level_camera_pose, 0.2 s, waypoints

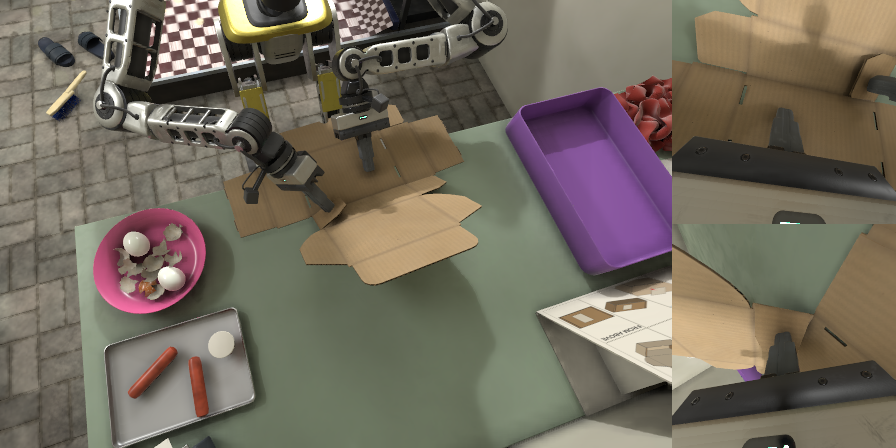R 10 656 287, 65 67 -36, -56 74 37, 0. L 102 680 396, 25 68 -69, -94 0 -34, 0. Base. Camera 1498, 4 94 35, 100 -4 0
R502664322565567464444574537000 L526670349525568431406500466000 B500500500

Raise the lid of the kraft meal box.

R497659325564567462442574534000 L526673349522578442407499464000
